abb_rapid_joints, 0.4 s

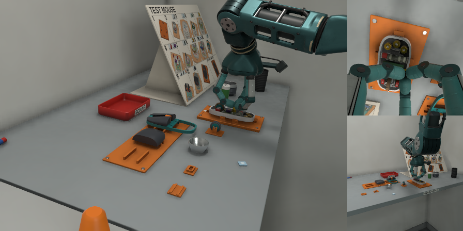R joints 53 11 85 -40 -97 -91, 239 -331 42, 0 0 -100, 84 54 0, 4, tips 0 -9 137, 9 5 137, -9 5 137. Torso joints 813. Base. Camera 633 317 307, -31 -87 -38, -95 30 8
MoveAbsJ [53.3,11.1,85.1,-40.3,-97.2,-90.7], vmax, fine, tool0;
g_MoveTo 3.7;
Set_thumb [0.0,-9.5,137.5];
Set_index [9.3,5.3,137.4];
Set_middle [-8.9,5.2,137.0];
Set_torso [812.8];
Set_base [0.0,0.0,0.0];

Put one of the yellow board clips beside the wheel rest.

MoveAbsJ [50.6,7.5,91.0,-40.6,-100.7,-90.2], vmax, fine, tool0;
g_MoveTo 0.0;
Set_thumb [0.0,-0.4,130.6];
Set_index [-4.2,-2.6,125.0];
Set_middle [3.6,-2.3,125.6];
